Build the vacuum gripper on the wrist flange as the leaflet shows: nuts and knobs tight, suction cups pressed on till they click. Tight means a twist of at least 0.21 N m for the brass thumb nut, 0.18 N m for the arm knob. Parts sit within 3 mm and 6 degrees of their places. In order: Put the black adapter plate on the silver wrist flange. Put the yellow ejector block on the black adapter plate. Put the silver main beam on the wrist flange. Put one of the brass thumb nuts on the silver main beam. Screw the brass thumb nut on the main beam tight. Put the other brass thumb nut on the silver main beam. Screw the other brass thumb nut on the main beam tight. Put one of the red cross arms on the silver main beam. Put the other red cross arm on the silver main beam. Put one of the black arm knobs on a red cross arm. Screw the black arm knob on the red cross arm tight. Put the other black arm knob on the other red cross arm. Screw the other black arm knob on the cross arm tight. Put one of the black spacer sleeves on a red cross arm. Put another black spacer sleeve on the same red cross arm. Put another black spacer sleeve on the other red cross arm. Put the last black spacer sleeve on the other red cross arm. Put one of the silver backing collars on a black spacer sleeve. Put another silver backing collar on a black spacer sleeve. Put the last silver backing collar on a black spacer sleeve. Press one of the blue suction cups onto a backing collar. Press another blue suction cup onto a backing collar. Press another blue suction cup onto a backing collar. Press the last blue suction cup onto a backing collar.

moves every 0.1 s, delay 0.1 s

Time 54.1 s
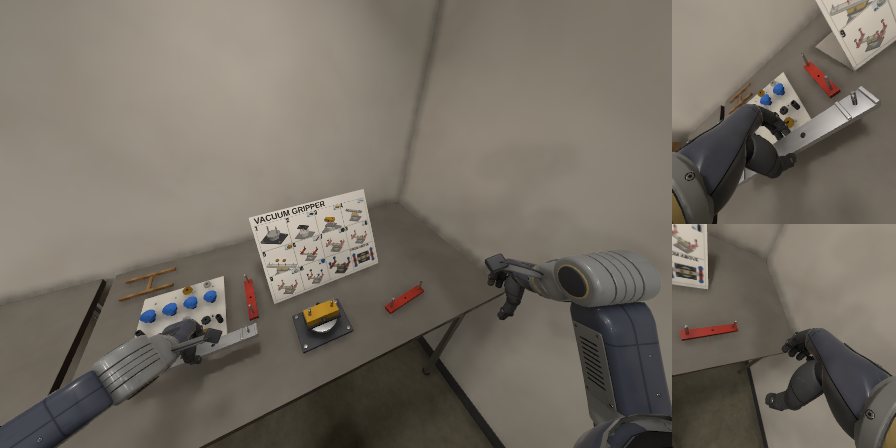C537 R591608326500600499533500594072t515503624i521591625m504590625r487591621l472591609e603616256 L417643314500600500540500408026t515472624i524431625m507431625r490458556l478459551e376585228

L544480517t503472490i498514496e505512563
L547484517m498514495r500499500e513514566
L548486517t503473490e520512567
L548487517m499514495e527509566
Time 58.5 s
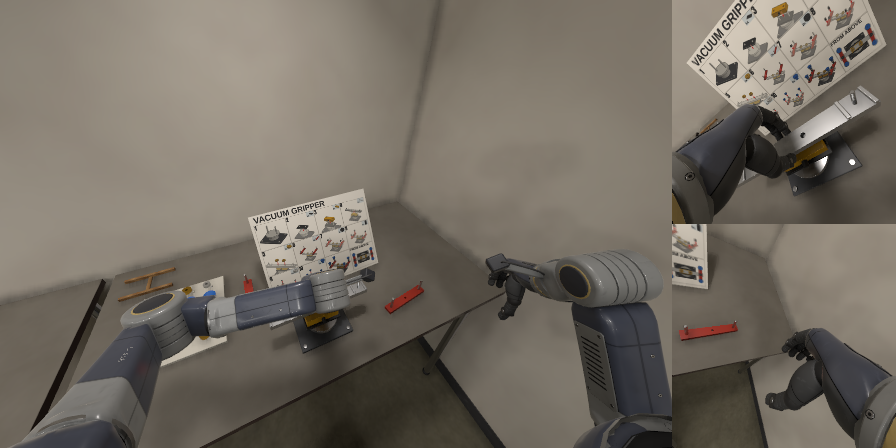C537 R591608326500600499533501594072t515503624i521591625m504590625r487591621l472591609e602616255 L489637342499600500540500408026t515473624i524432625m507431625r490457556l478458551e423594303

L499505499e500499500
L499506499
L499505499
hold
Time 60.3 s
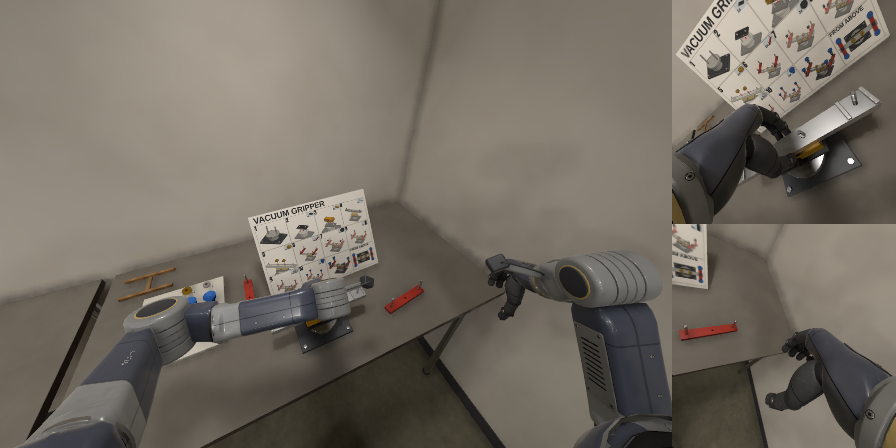C537 R591608326500600499533501594072t515503624i521591625m504590625r487591621l472591609e602616255 L489644342499600499541500409026t515472624i524432625m507431625r490457556l478458551e423597301

L500499499
hold
hold
hold
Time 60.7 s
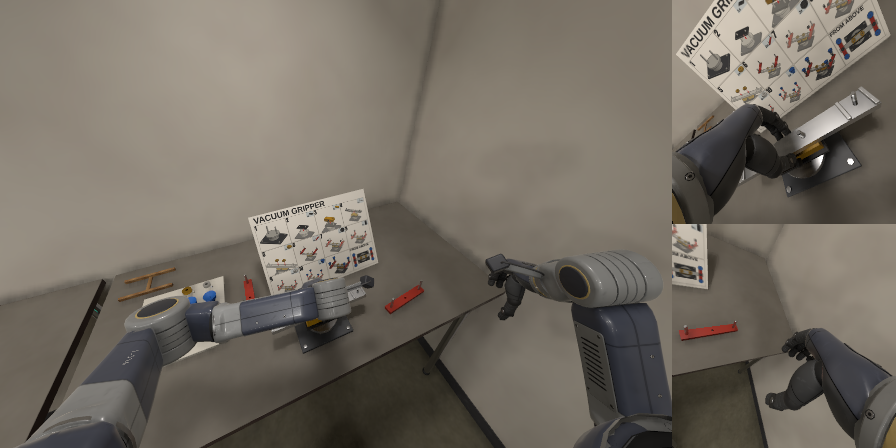C537 R591608326500600499533501594072t515503624i521591625m504590625r487591621l472591609e602616255 L489644342499600499542500409026t515473624i524432625m507431625r490457556l478458551e423597302

hold
L499500499t502485496i499508498m500508497
Lt499500500i500501500m500501500
Lt500501500i500498500m500498500
Lt500502500i500497500m500497500
Lt500503500i500496500m500496500
Lt500509500i500493500m500493500r500501502l500501501
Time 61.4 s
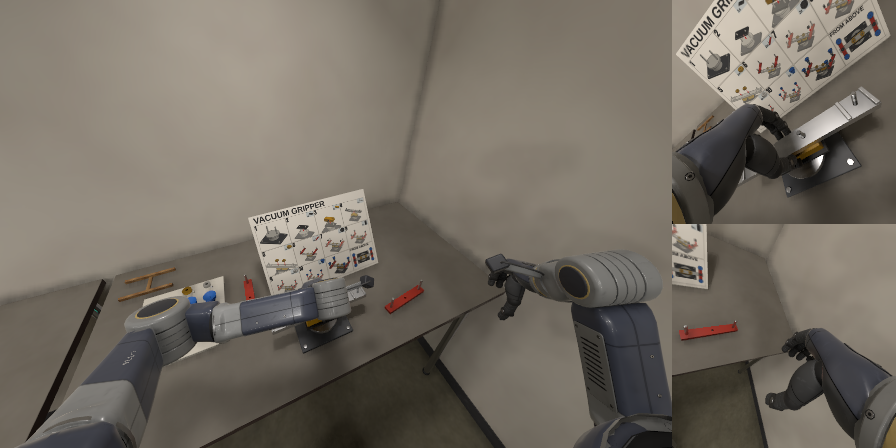C537 R591608326500600499533500594072t515503624i521591625m504590625r487591621l472591609e602616255 L489644342499600500542500409031t515475624i524429625m507429625r490457556l478458551e423597302

L499499499t500510500i500493500r500503503l501502505
Lt500507500i500496500r500501505l501502505
Lr500501503l501502504
Lr500500502l500500504
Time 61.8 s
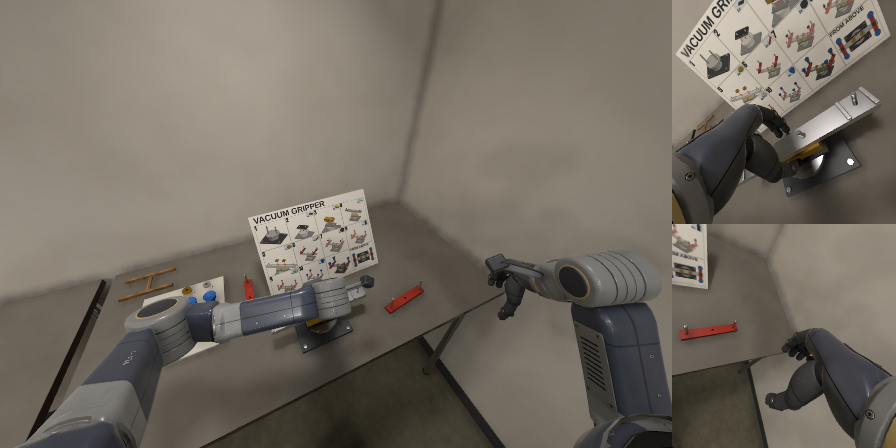C537 R591608326500600499533501594072t515503624i521591625m504590625r487591621l472591609e602616255 L489644342499600499542500409047t515485624i524422625m507422625r490459559l479461555e423597302

L500495499r500500502
L500487499t500499500r500500502l500500502
L497477500r500500502l501500501e498489505
L492469501500501500500r500500502l501500501e493484505
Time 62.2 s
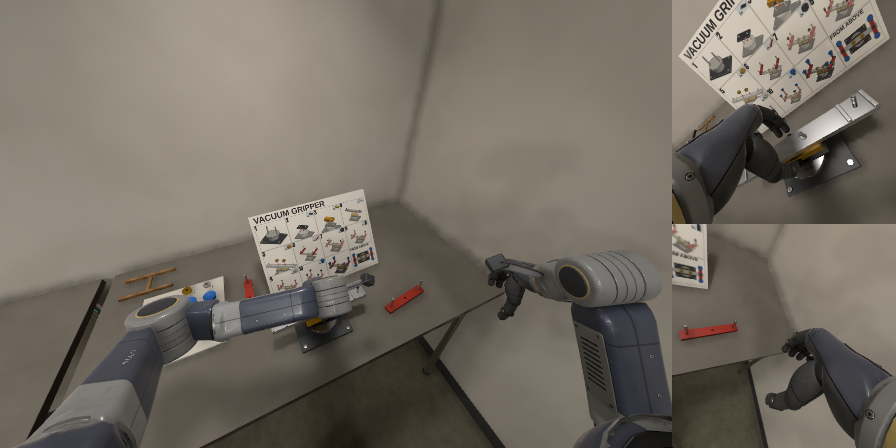C537 R591608326500600499533501594072t515503624i521591625m504590625r487591621l472591609e602616255 L489641342499600500542500409048t515485624i524422625m507422625r490459563l478461559e423596302

L479471505500502500500r500500502e481486499
L461483508500502500500r500500502e466491489
L450495509500503500500e456497479
L446502510500504500500e455500472
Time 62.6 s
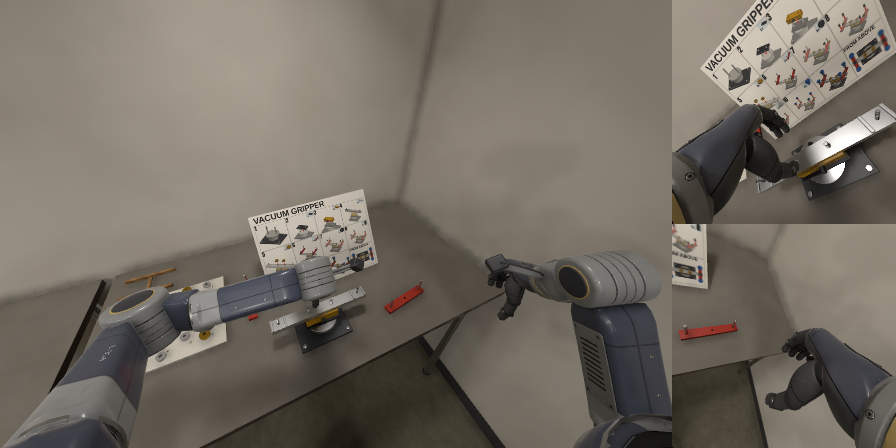C537 R591608326500600499533501594072t515503624i521591625m504590625r487591621l472591609e602616255 L480631345499600500540500408048t515485624i524422625m507422625r490459565l479461560e414590301

L447505511500503500500e458500469
L450506511500503500500e464499469
L451506511500503500500e469499469
L451506512500503500500e473498470
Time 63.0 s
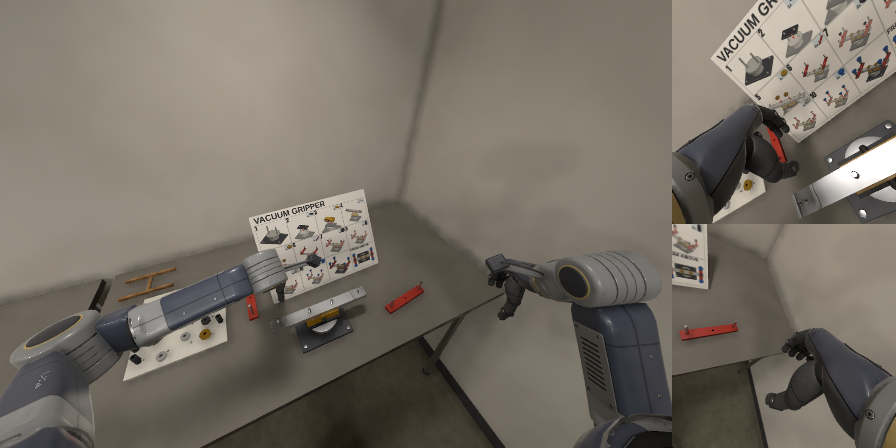C537 R591608326500600499533500594072t515503624i521591625m504590625r487591621l472591609e603616255 L457633350499600500535500406048t515485624i524422625m507422625r490459566l479461560e397590288

L450506512501503500500e476498470
L448506511501503500500e479498470
L448507509500503500500e482498472
L449508509500504500500e486498475
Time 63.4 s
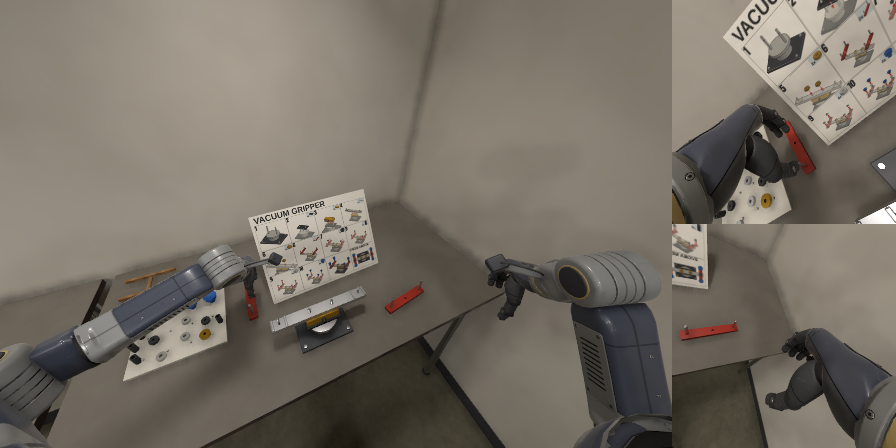C537 R591608326500600499533501594072t515503624i521591625m504590625r487591621l472591609e602616255 L435636356499600500530500405048t515485624i524422625m507422625r490459566l479461560e386589275

L449507509500504500500e488497478
L448506510501503500500e491496482
L449506510501503500500e493497486
L450507510500503500500e495496491
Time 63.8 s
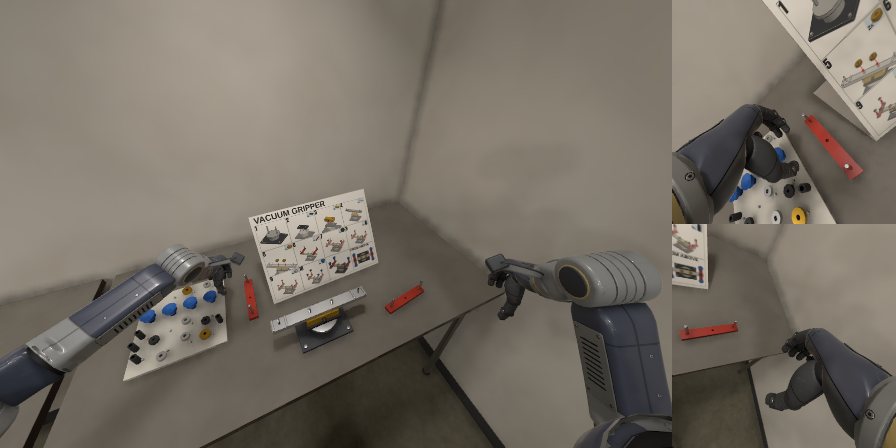C537 R591608326500600499533500594072t515503624i521591625m504590625r487591621l472591609e603616255 L413639360500600500525500403048t515485624i524422625m507422625r490459566l479461560e381588265

L450507510500503500500e497497495
L450506510501503500500e499498498
L452508510501503500500e501500502
L454512509501503501500e503502507
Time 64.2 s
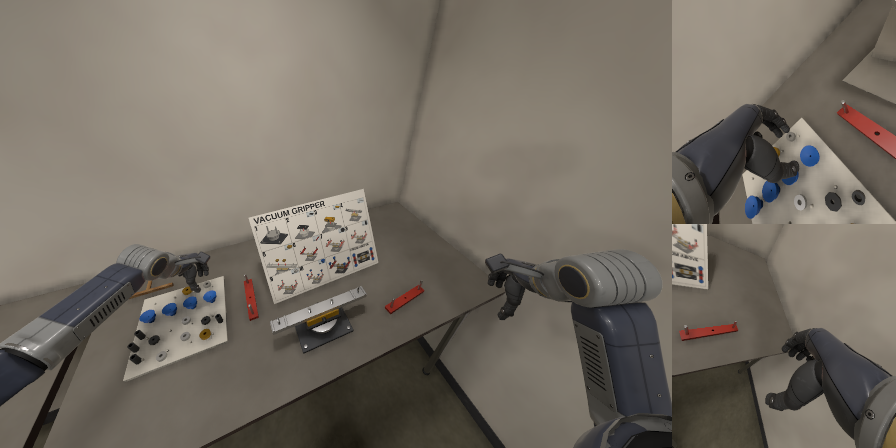C537 R591608326500600499533500594072t515503624i521591625m504590625r487591621l472591609e603616255 L390643365500600499520499402047t515485624i524422625m507422625r490459566l479461560e379587262

L460515508500503501500
L469517506500503500500
L481517503
L492516501
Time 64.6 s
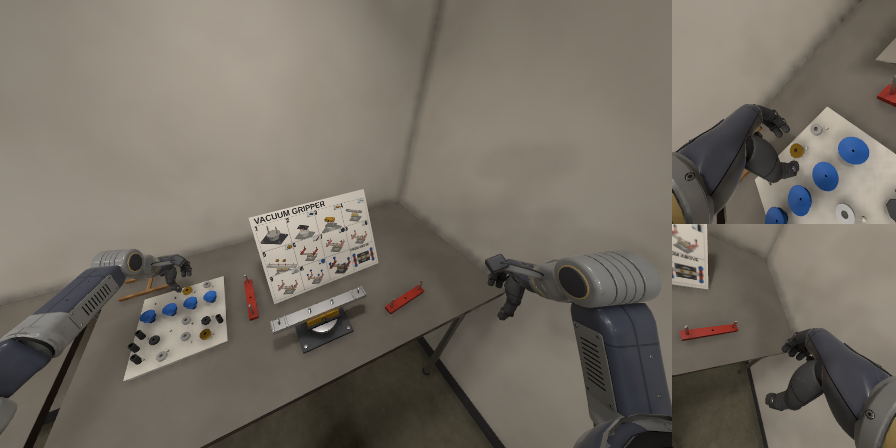C537 R591608326500600499533500594072t515503624i521591625m504590625r487591621l472591609e603616255 L373649369500600499515499401047t515485624i524422625m507422625r490459566l479461560e381588266

L498510500501500501500
hold
L500500498
hold
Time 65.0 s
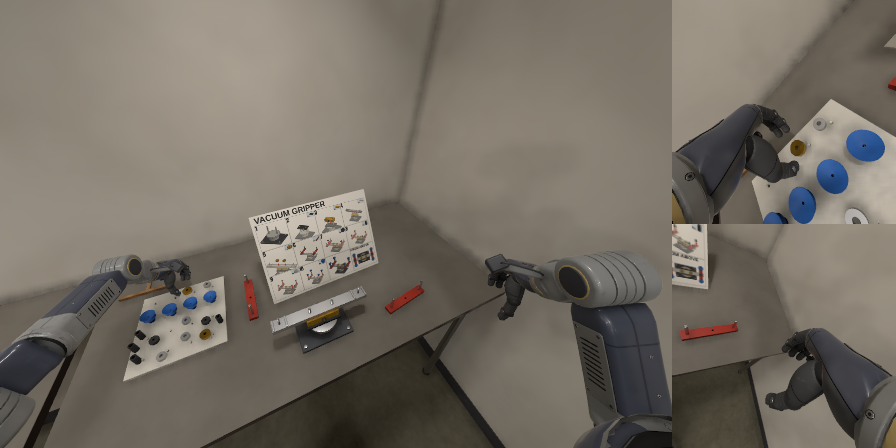C537 R591608326500600499533500594072t515503624i521591625m504590625r487591621l472591609e603616255 L370654370500600500515500401047t515485624i524422625m507422625r490459566l479461560e383591267

hold
hold
hold
L502499500
hold
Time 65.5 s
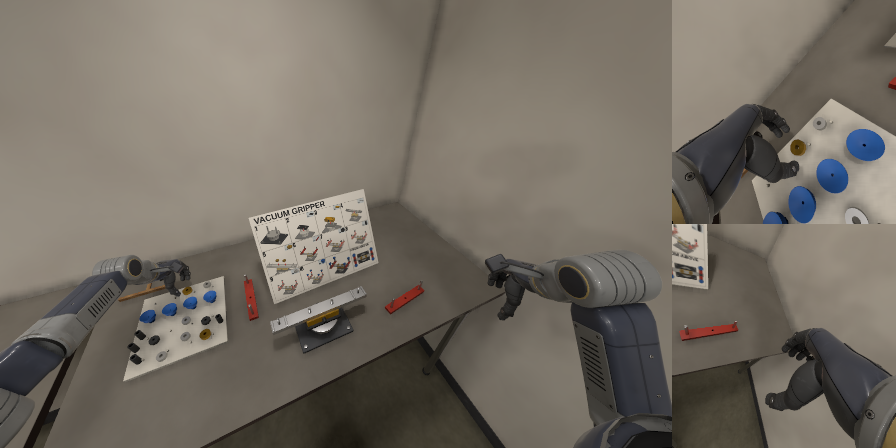C537 R591608326500600499533500594072t515503624i521591625m504590625r487591621l472591609e603616255 L370654370500600500515500401047t515485624i524422625m507422625r490459566l479461560e383591267

L502499499
hold
hold
L501505499t500499500
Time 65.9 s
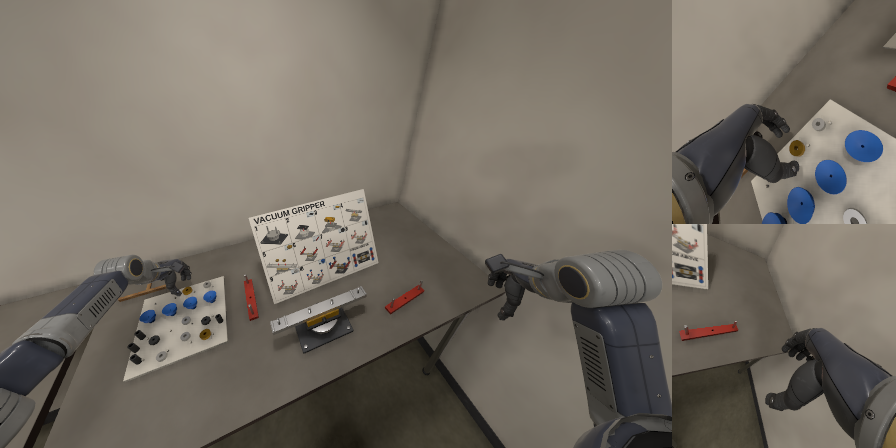C537 R591608326500600499533500594072t515503624i521591625m504590625r487591621l472591609e603616255 L371654370500600500515500401047t515485624i524422625m507422625r490459566l479461560e383591267

L501511500t500493500i499503500m499503500l500500499
L502514500t500499500i499500500m499500500l500500501
L502513500t501492499i499504500m500504499r500500499l500500499
L501510500t500502500i500501500m501500500r500500501l500500501
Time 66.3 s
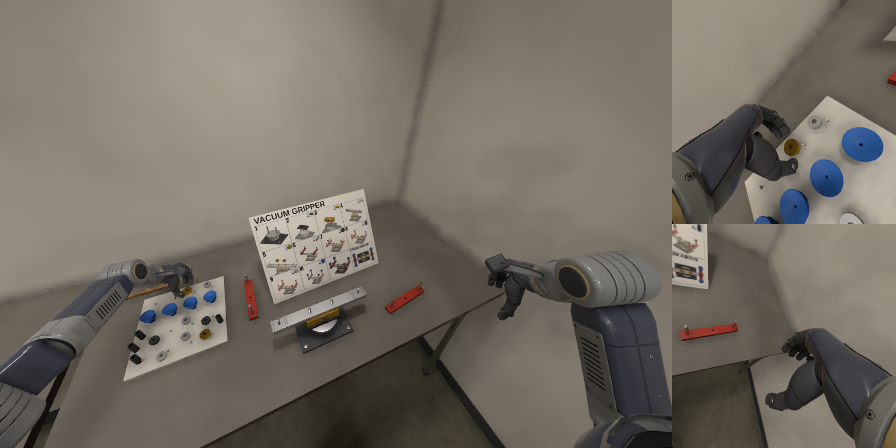C537 R591608326500600499533500594072t515503624i521591625m504590625r487591621l472591609e603616255 L372659370500600500515500401043t515481624i523423625m506423625r490459566l479461560e384593268

L500507500
L501504500i501499500
Lm499500500
Ll500500499
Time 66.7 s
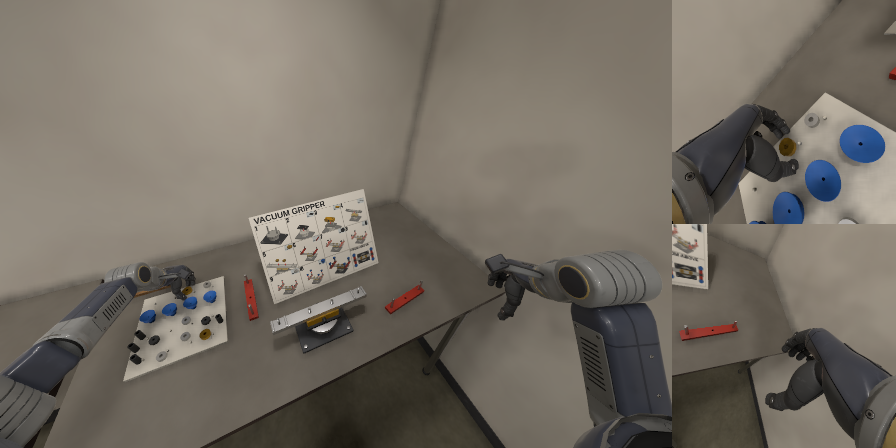C537 R591608326500600499533500594072t515503624i521591625m504590625r487591621l472591609e603616255 L372662371500600500515500401043t515482624i524424625m507424625r490459566l478461560e386595269

hold
Lt500495500i500504500m500504500
Lt500487500i500512500m500512500
Li500512500m500512500
Lt500497500i499502500m500501500r500500499
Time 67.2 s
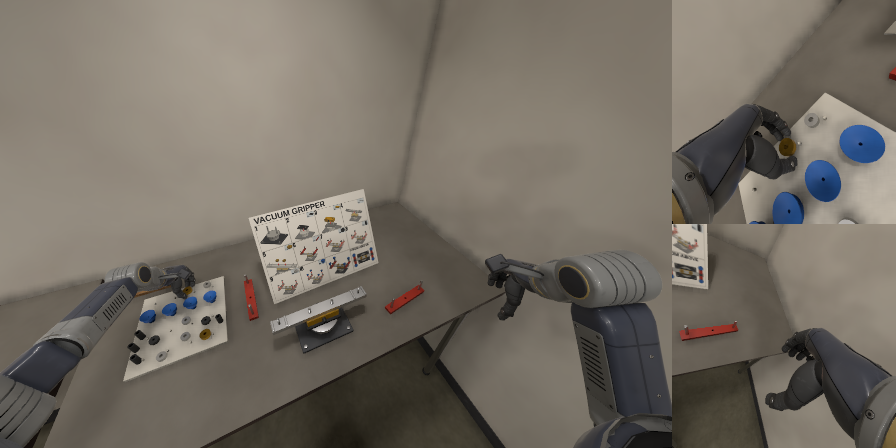C537 R591608326500600499533500594072t515503624i521591625m504590625r487591621l472591609e603616255 L372662371500600500515500401027t515474625i524432626m506432625r490459566l478461559e386595269

Lt501493498i499502499m500502499r500500498l501500499
Lt501487496i499505498m500505497r500500497l501500497
Lt501487496i499507498m500507497r500500497
Li499507498m500507498r500500497l501500497
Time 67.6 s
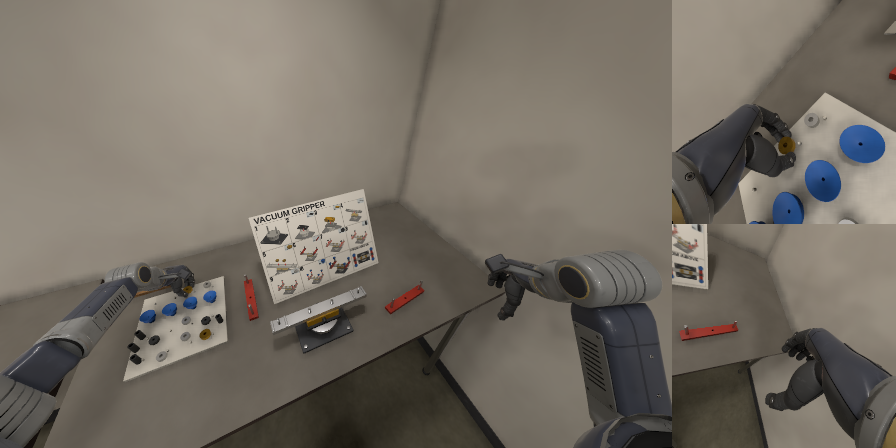C537 R591608326500600499533500594072t515503624i521591625m504590625r487591621l472591609e603616255 L372662371500600500515500401022t515470624i524434625m506433625r490459564l479461557e386595269

Lr500500497
Lr500500497l501499498
Lr500500497l500500498
L501498499
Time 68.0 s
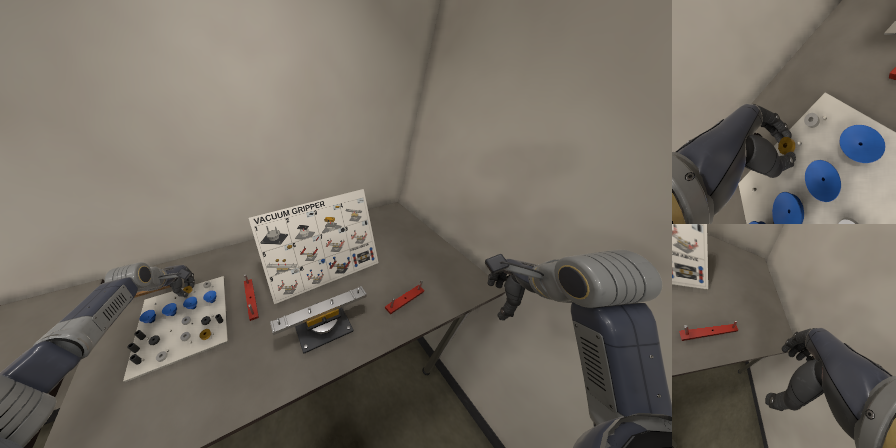C537 R591608326500600499533500594072t515503624i521591625m504590625r487591621l472591609e603616255 L372662371500600500515500401022t515471624i523434625m506434625r490460560l479460554e386595269

L501491499r500499497l500500498
L503483499e494490499
L512477496
L522474494r499499499l500499499
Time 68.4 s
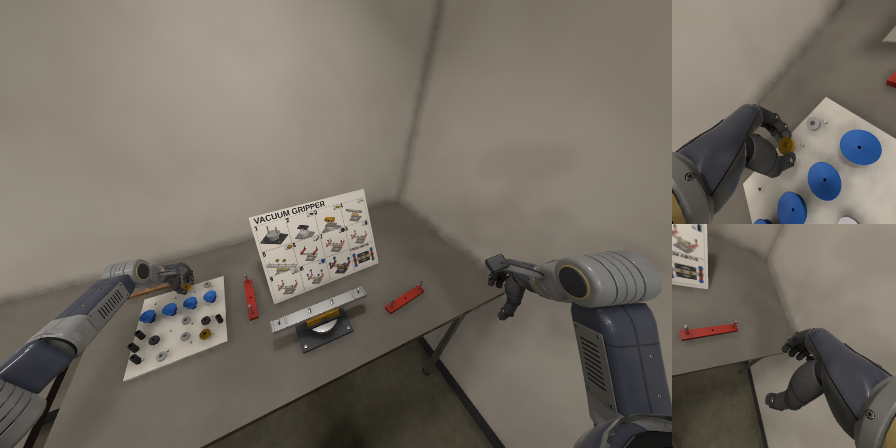C537 R591608326500600499533500594072t515503624i521591625m504590625r487591621l472591609e603616255 L373657370499600500515500401022t515471624i523434625m506434625r490459557l479460552e384593268

L534476491
L542481490e494493492
L547486490t500488497r500499499l500499499e497495497
L549487491e500499501
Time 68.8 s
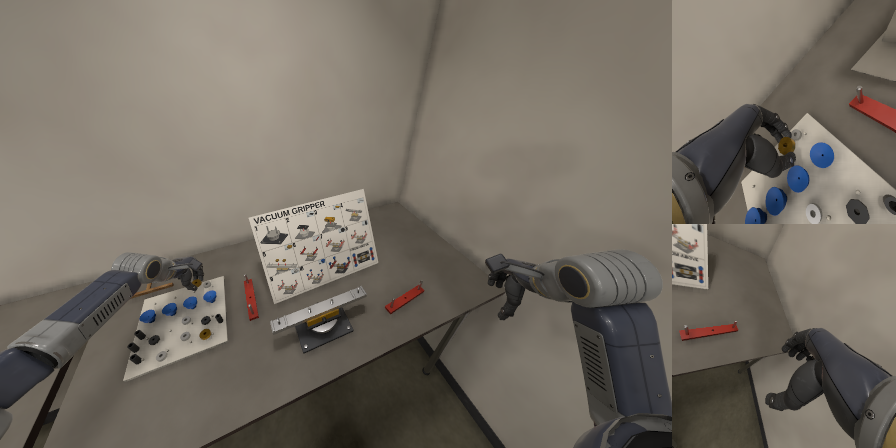C537 R591608326500600499533500594072t515503624i521591625m504590625r487591621l472591609e603616255 L388648367499600500515500401022t515471624i523434625m506434625r490458557l478459551e381589264

L550488491e501500504
L550488490e502499507
L548488490e504499510
L548489490e506501513
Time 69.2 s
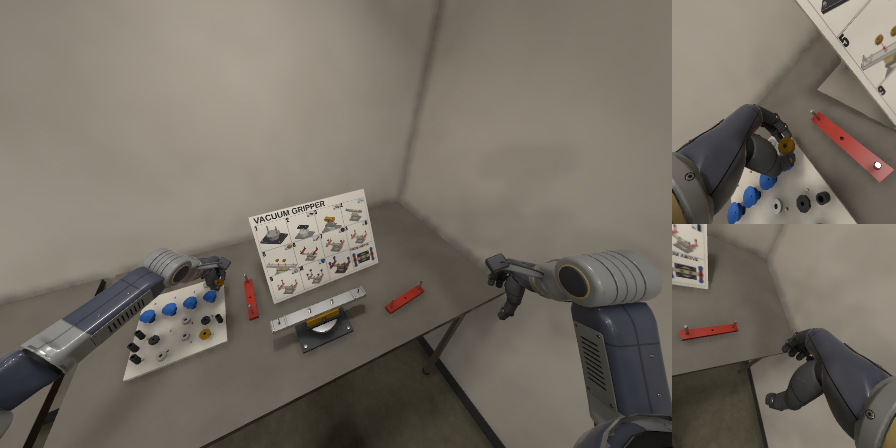C537 R591608326500600499533501594072t515503624i521591625m504590625r487591621l472591609e603616255 L410643363499600500515500401022t515471624i523435625m506434625r490457556l478459551e381589264

L548490490e507502515
L549491490e509502518
L548491489e511501521
L548490489e513501523
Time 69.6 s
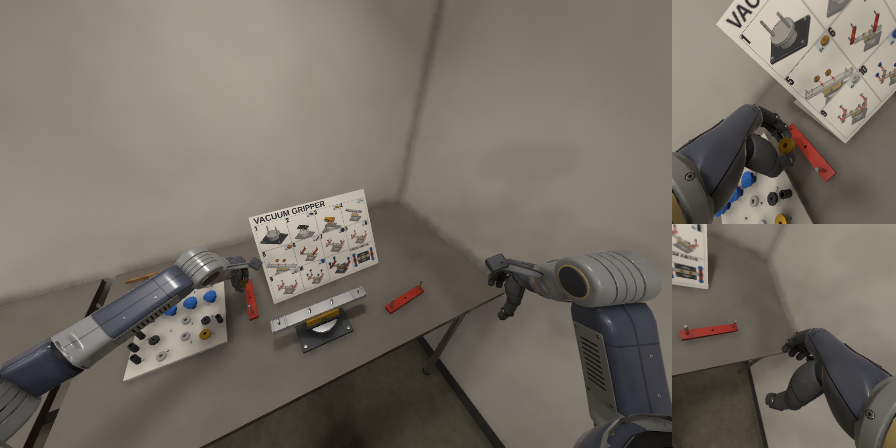C537 R591608326500600499533500594072t515503624i521591625m504590625r487591621l472591609e603616255 L431639359499600500515500401022t515471624i523435625m506434625r490457556l478459551e383589270

L547489489e515500525
L547488489e517499526
L547488489e520498528
L547488489e524498529
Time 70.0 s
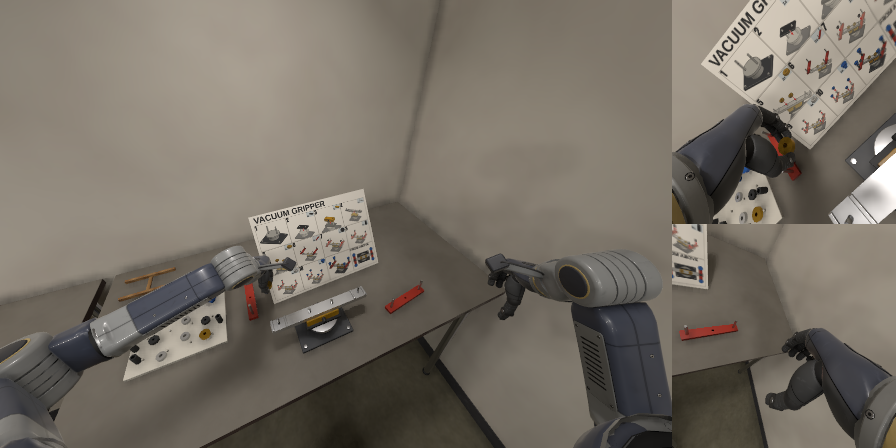C537 R591608326500600499533500594072t515503624i521591625m504590625r487591621l472591609e603616255 L452634354499600500515500401022t515471624i523435625m506434625r490457556l478459551e390590281

L546489490e527497530
L547489491e530496530
L547490491e534497529
L547490490e536496527
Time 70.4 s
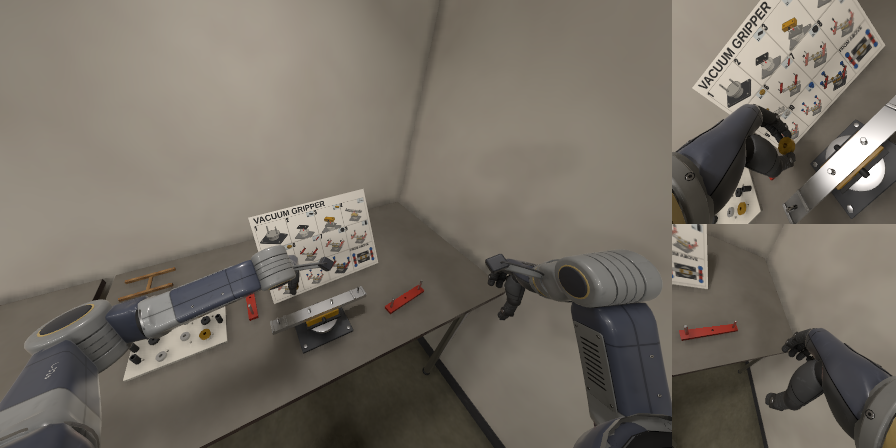C537 R591608326500600499533500594072t515503624i521591625m504590625r487591621l472591609e602616255 L473630350499600500515500401022t515471624i523435625m506434625r490457556l478459551e401588293

L545494490e537498523
L542499491e536499519
L533507492
L523513494
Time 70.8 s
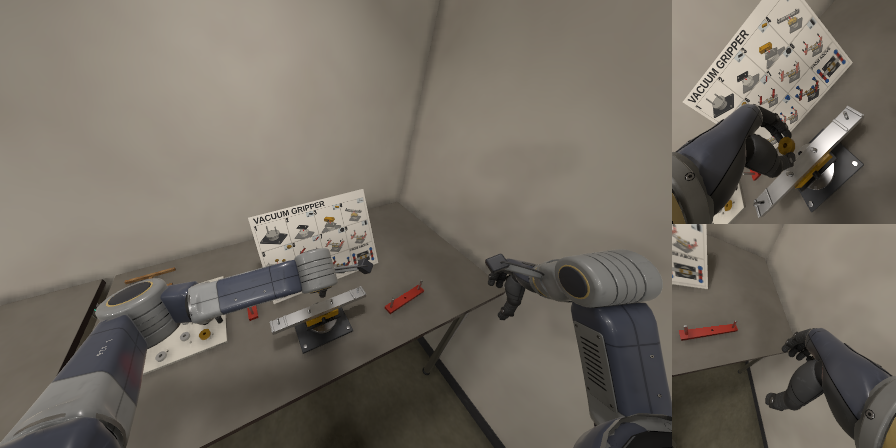C537 R591608326500600499533500594072t515503624i521591625m504590625r487591621l472591609e602616255 L492628346499600500515500401022t515471624i523435625m506434625r490457556l478459551e417587304

L512514496
L504512498
L500507499t502488497m500507497
hold
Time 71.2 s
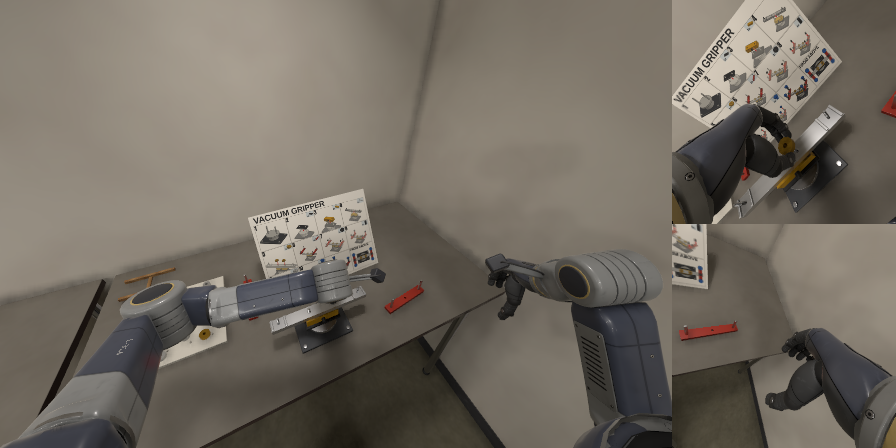C537 R591608326500600499533501594072t515503624i521591625m504590625r487591621l472591609e602616255 L497634345499600500515500401022t515471624i523435625m506434625r490457556l478459551e423590305

hold
hold
hold
L498499499
L497499499
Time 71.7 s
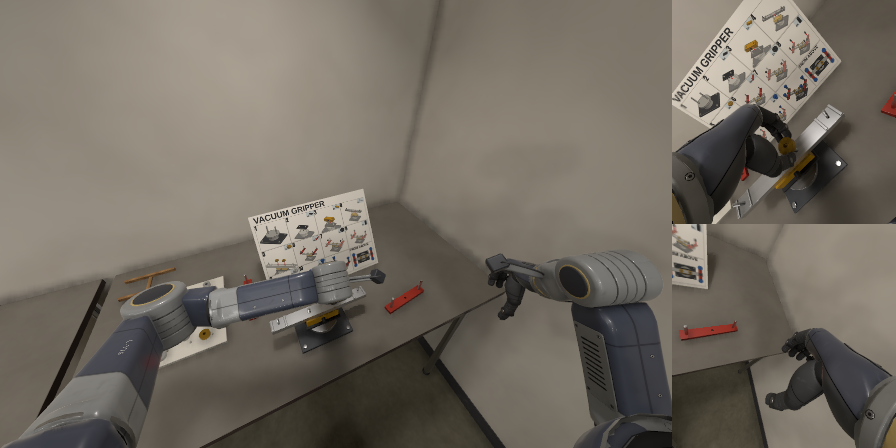C537 R591608326500600499533501594072t515503624i521591625m504590625r487591621l472591609e602616255 L497634345499600500515500401021t515471624i523435625m506434625r490457556l478459551e423590305

hold
hold
hold
Le501507497
Le505521491
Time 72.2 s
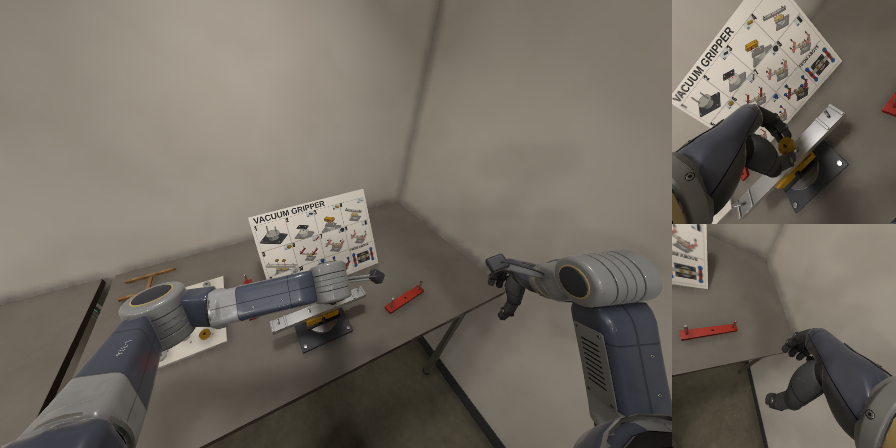C537 R591608326500600499533501594072t515503624i521591625m504590625r487591621l472591609e602616255 L497634345499600500515500401021t515471624i523435625m506434625r490457556l478459551e423590305

Le508532486
Le511534484
Lt500488497i500505499e513532483
Le515530483
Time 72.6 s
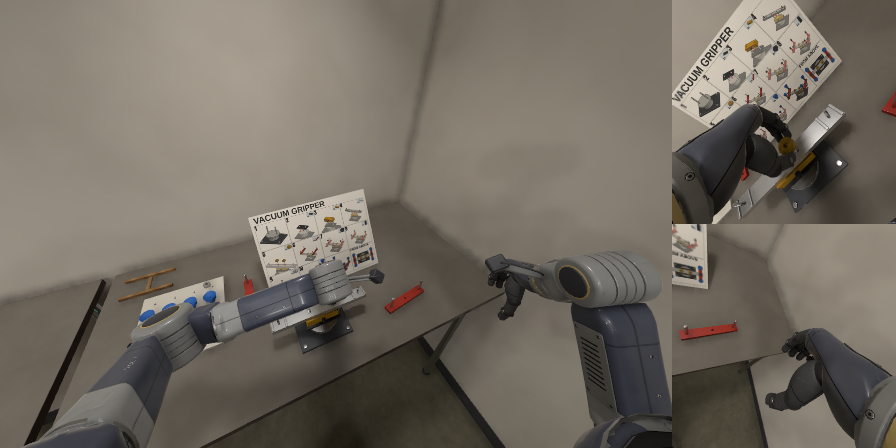C537 R591608326500600499533501594072t515503624i521591625m504590625r487591621l472591609e602616255 L497634345500600500515500401021t516471624i523435625m506434625r490457556l478459551e426602299

Le517527482
Le518525482
Le515519485
hold
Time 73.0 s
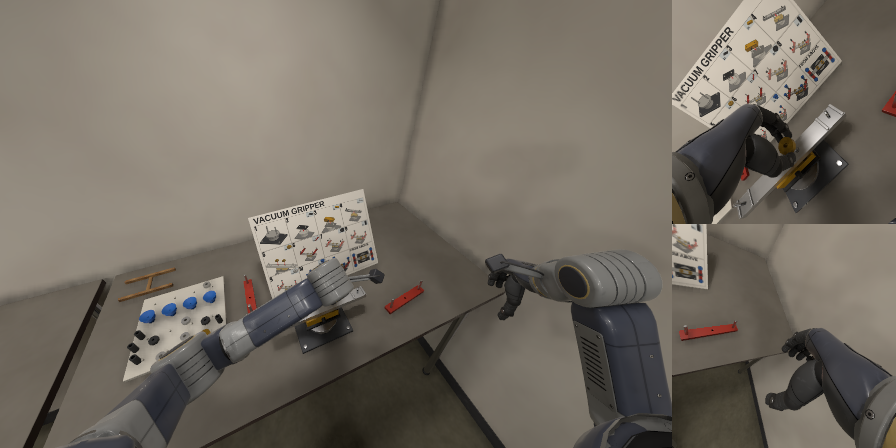C537 R591608326500600499533500594072t515503624i521591625m504590625r487591621l472591609e602616255 L496634346500600500515500401021t515471624i524435625m506434625r490457556l478459551e433614292

hold
hold
L499502498
L500505498
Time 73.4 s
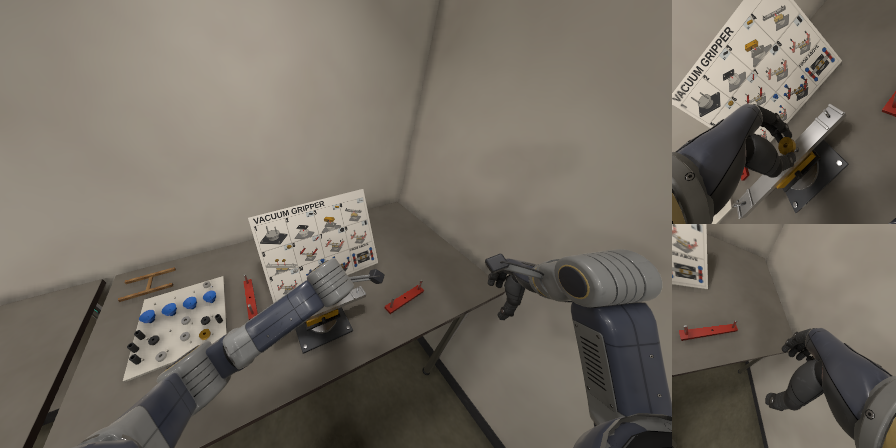C537 R591608326500600499533501594072t515503624i521591625m504590625r487591621l472591609e602616255 L496634346499600500515500401021t515471624i524435625m506434625r490457556l478459551e435617290

L500505499
L500503499
L499503499
L499504499
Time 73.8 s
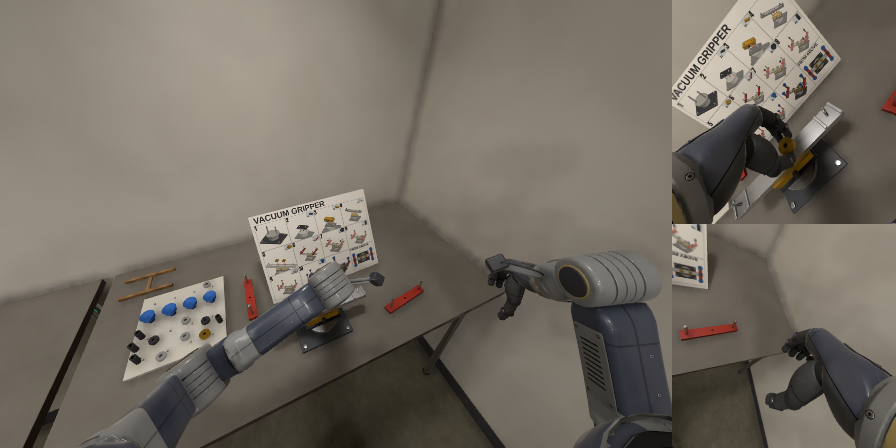C537 R591608326500600499533501594072t515503624i521591625m504590625r487591621l472591609e602616255 L497637345499600500515500401021t515471624i524435625m506434625r490457556l478459551e435617289

hold
hold
hold
L500503499
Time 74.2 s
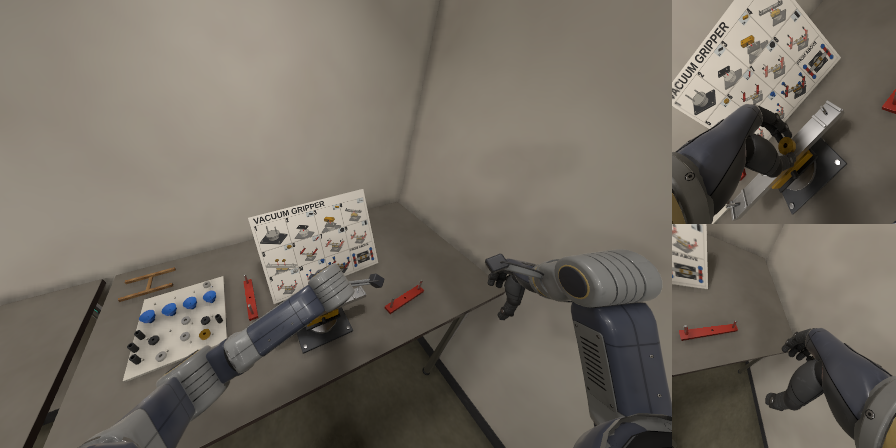C537 R591608326500600499533501594072t515503624i521591625m504590625r487591621l472591609e602616255 L497638345499600500515500401021t515471624i524435625m506434625r490457556l478459551e435618288

L500506499500503500500
L499504499500515500500
L499501499500528500500
L499500499500533500500
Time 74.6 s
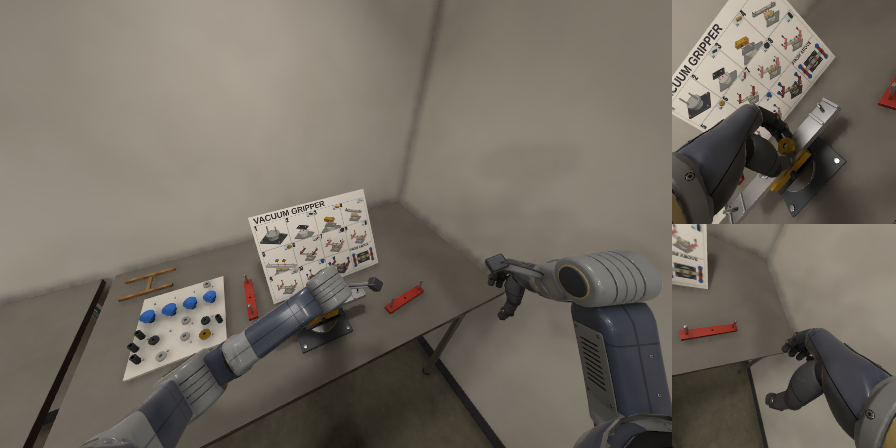C537 R591608326500600499533501594072t515503624i521591625m504590625r487591621l472591609e602616255 L497639345499600500505500400021t515471624i524435625m506434624r490457556l478459551e433619287

L499500499500532499500
L500500499500520499500
hold
hold
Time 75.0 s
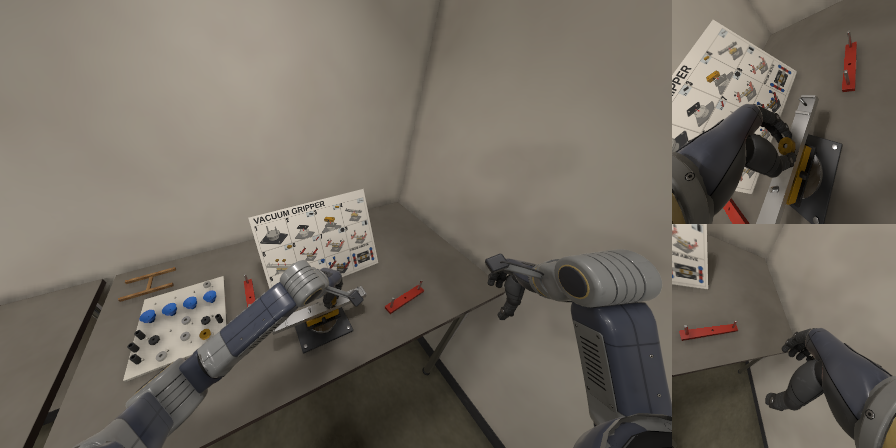C537 R591608326500600499533500594072t515503624i521591625m504590625r487591621l472591609e602616255 L497639345499600500464500407021t515471624i524435625m506434624r490457556l478459551e426620283

Lt501490498i499503500m500504499
Lt500497500i500501500m500502500
Lt500501500i500499500m500499500
Lt500502500i500498500m500498500
Lt500503500i500496500m500497500
Lt500504500i500495500m500496500
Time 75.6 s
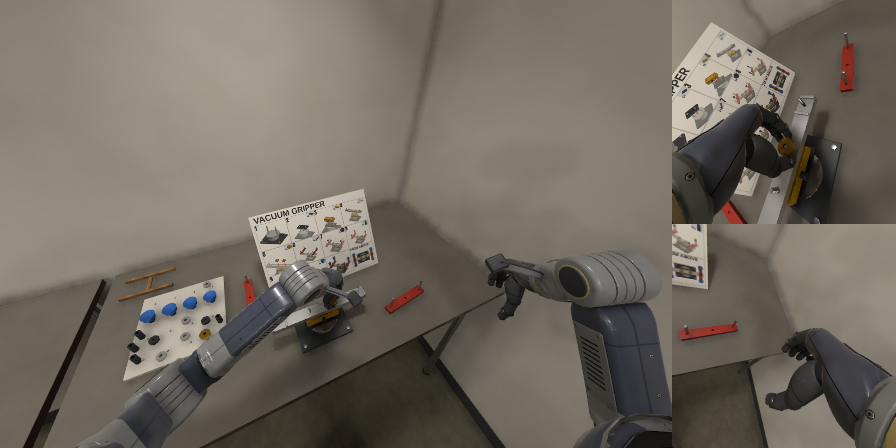C537 R591608326500600499533501594072t515503624i521591625m504590625r487591621l472591609e602616255 L497640345500600500463500407025t515474625i524434625m506433625r490457556l478459551e426620283

Lt500512500i500488500m500488500r500500503l500500503
Lt500519500i500481501m500480501r500501504l500501503
Lt500524499i500476500m500475500r500502507l501502506
Lt500520500i500481500m500481500l500501503
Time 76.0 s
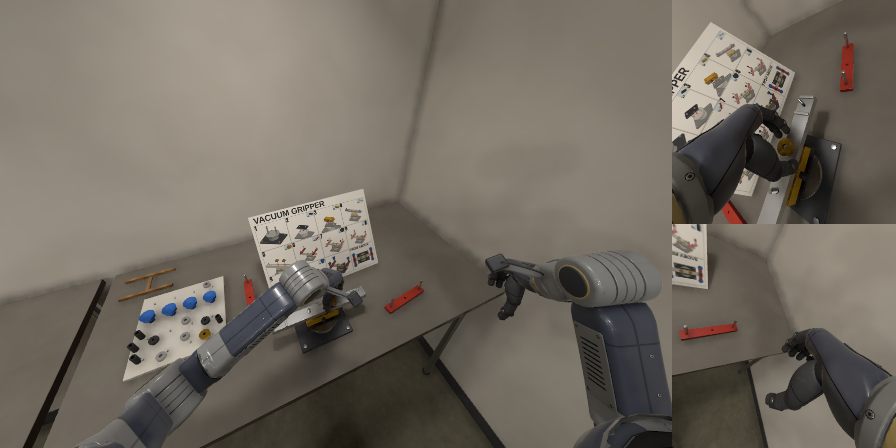C537 R591608326500600499533501594072t515503624i521591625m504590625r487591621l472591609e602616255 L497640345500600500464500407050t515486625i524421626m506420625r490458559l478459553e426620283

Li500489500r500499503l500500502
L499499499i500496500r500500502l500500502
L499499500501500500500r500500502
L501497505505500498500
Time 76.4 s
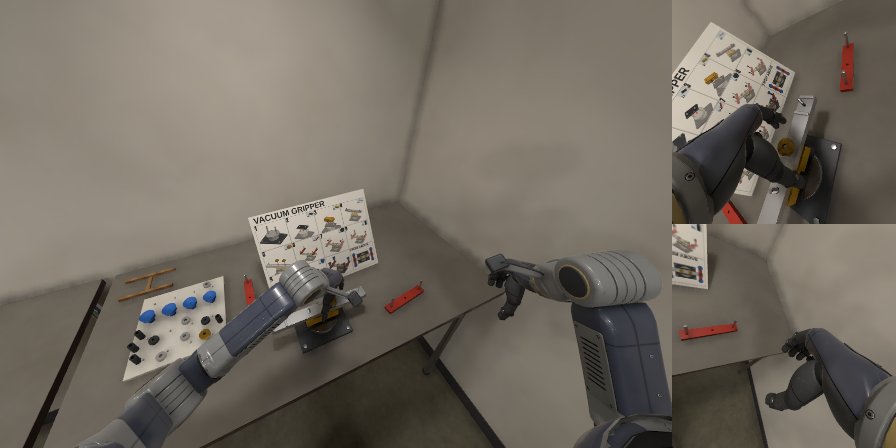C537 R591608326500600499533501594072t515503624i521591625m504590625r487591621l472591609e602616255 L497640345500600500464500407090t514506625i524401626m506401625r490459564l478460557e426620283

L503495509509500496500r500501501l501500501
L503494511511500496500
L502495512510500497500l501500501e496502496
L499497514506500498500
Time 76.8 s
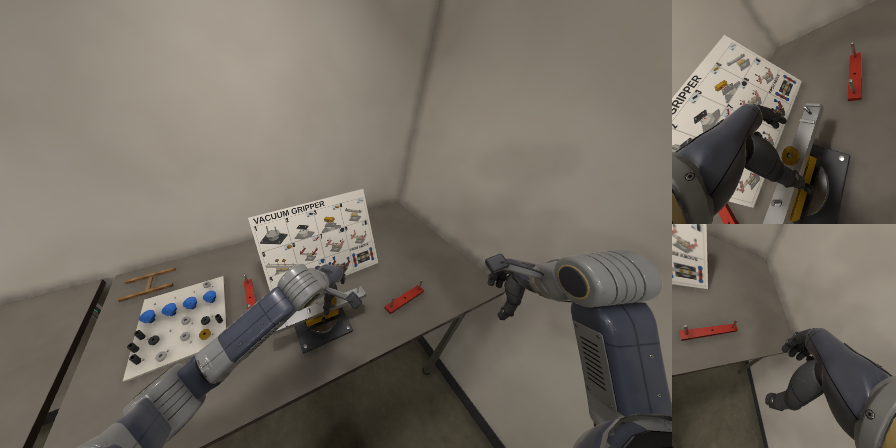C537 R591608326500600499533501594072t515503624i521591625m504590625r487591621l472591609e602616255 L498638350504599511464512408090t514506625i524401626m506401625r490460566l479460559e425621281

L496499517
L496499516
L499499514
L503499512501499499500t501492502
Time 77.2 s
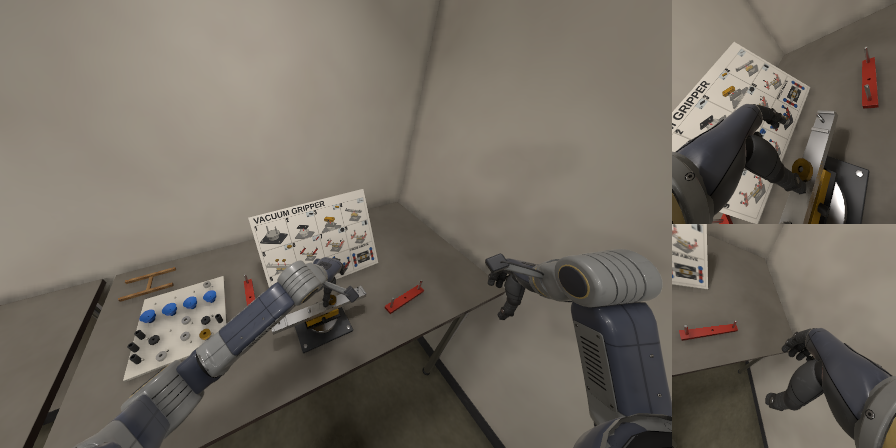C537 R591608326500600499533500594072t515503624i521591625m504590625r487591621l472591609e602616255 L498637357505599516464517408096t514512623i524401626m506401625r490460566l479461559e425620283

L508498510t503490502
L512499506t506489502
L514500500500499500500t508491502
L514500494t509496501
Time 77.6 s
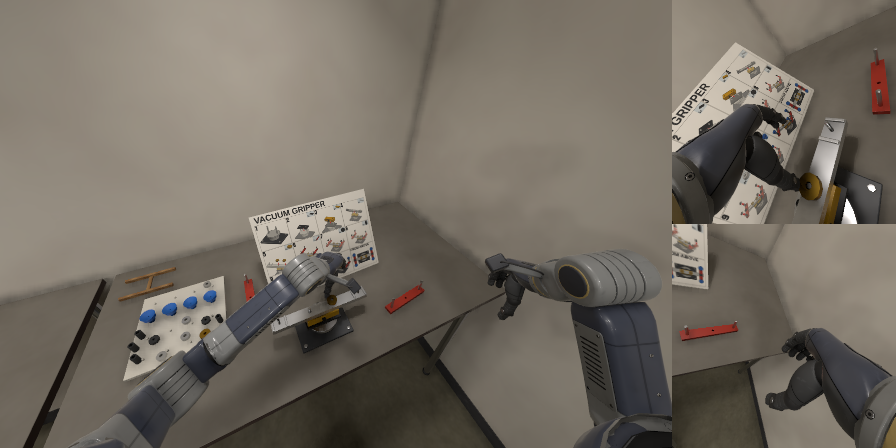C537 R591608326500600499533501594072t515503624i521591625m504590625r487591621l472591609e603616255 L500637361505598516465517408088t509504624i524401626m506401625r490460566l479460559e427617286

L511500489t509501501
L506500486t507505500
L501499485500499500500t503506499
L496499487500499500500t500508499
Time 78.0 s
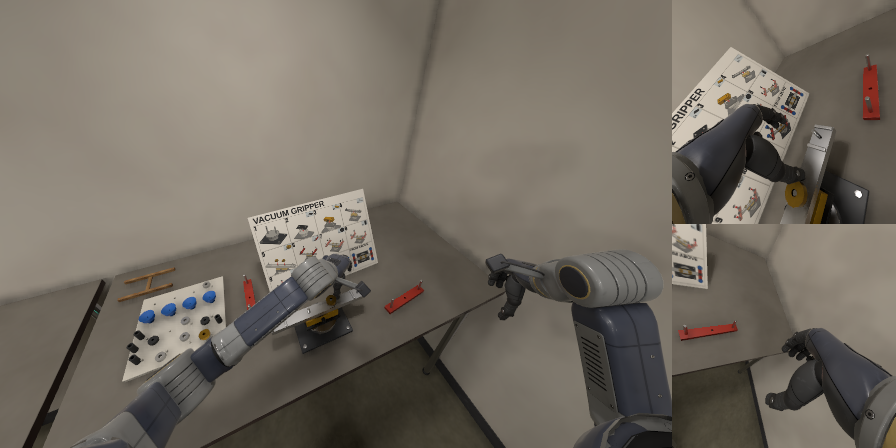C537 R591608326500600499533501594072t515503624i521591625m504590625r487591621l472591609e602616255 L504637358505598517465517408081t519497626i524401626m506401625r490460566l479460559e428618286

L492500489t498507499
L488500493500499500500t496507499
L486500498t494506499e491501495
L485499503t492505499
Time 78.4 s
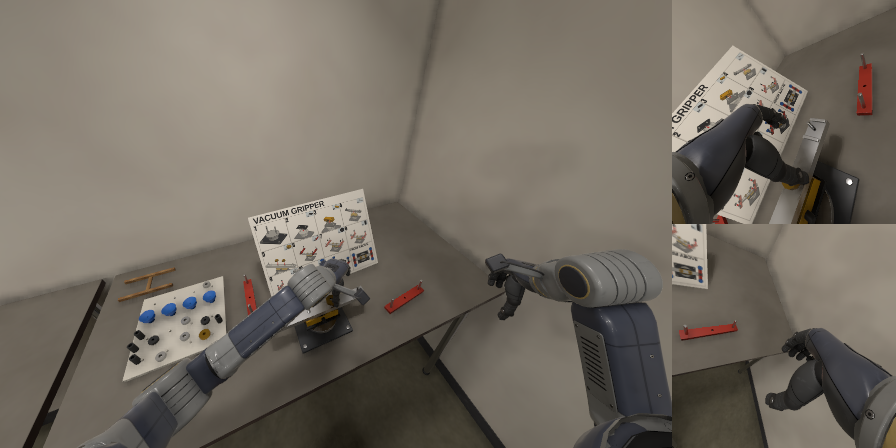C537 R591608326500600499533501594072t515503624i521591625m504590625r487591621l472591609e602616255 L502637354505598517467518407088t523504625i524401626m506401625r490460566l479460559e427620283

L486499508500500500500t490501499
L490499511500499500500t490497500
L495499514t491493501
L502499513t495491501
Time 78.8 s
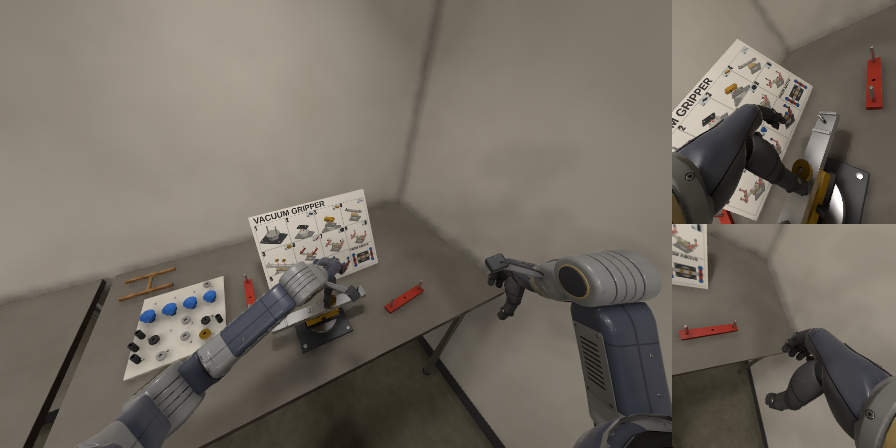C537 R591608326500600499533500594072t515503624i521591625m504590625r487591621l472591609e602616256 L497637357505599516468517407096t515514622i524401626m506401625r490460566l479460559e425620283

L507499511t499490502
L511499506t502491502
L512499500t505493502
L511499494500499500500t507497501
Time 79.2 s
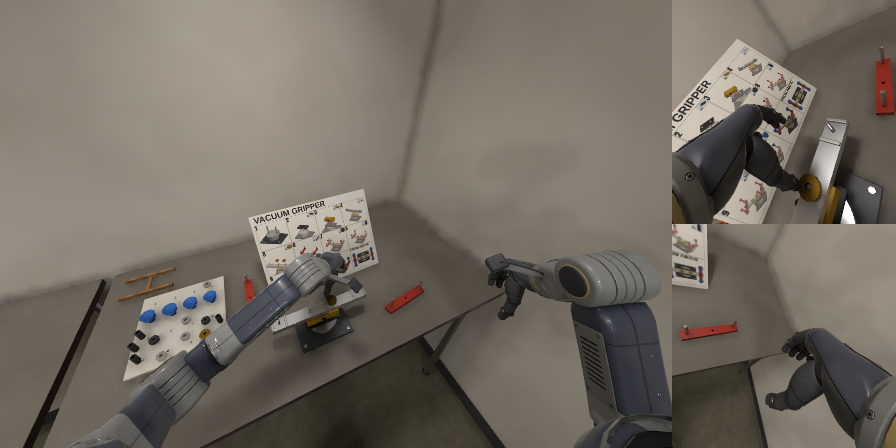C537 R591608326500600499533501594072t515503624i521591625m504590625r487591621l472591609e603616255 L500637361505599516468517407088t507504623i524401626m506401625r490460566l479460559e427618286

L511499490500498499500t509500501
L508499487t510505501
L503500485t509509500
L497501485500499500500t507512499
